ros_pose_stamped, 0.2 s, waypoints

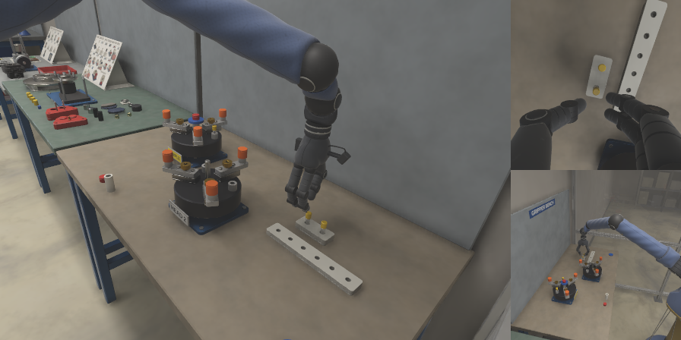R 495 -1035 92, 0 1 -100, -88 47 0, 31, tips 0 -28 176, 15 26 178, -15 26 178. Base. Camera -199 -1002 540, 87 13 -48, 18 -98 5
pose: {position: {x: 0.4953, y: -1.0347, z: 0.0925}, orientation: {x: -0.516, y: 0.857, z: 0.003, w: 0.004}}
gripper: {position: 0.0312}
thumb: {thumb_x: 0.0000, thumb_y: -0.0276, thumb_z: 0.1764}
index: {index_x: 0.0152, index_y: 0.0262, index_z: 0.1779}
middle: {middle_x: -0.0152, middle_y: 0.0260, middle_z: 0.1776}
base: {forward: 0.0000, left: 0.0000, turn_left: 0.000}

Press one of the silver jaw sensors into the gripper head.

pose: {position: {x: 0.4946, y: -1.0385, z: 0.0824}, orientation: {x: -0.517, y: 0.856, z: -0.002, w: 0.004}}
gripper: {position: 0.0309}
thumb: {thumb_x: 0.0000, thumb_y: -0.0277, thumb_z: 0.1763}
index: {index_x: 0.0152, index_y: 0.0260, index_z: 0.1780}
middle: {middle_x: -0.0152, middle_y: 0.0264, middle_z: 0.1777}
base: {forward: -0.0001, left: 0.0000, turn_left: 0.000}
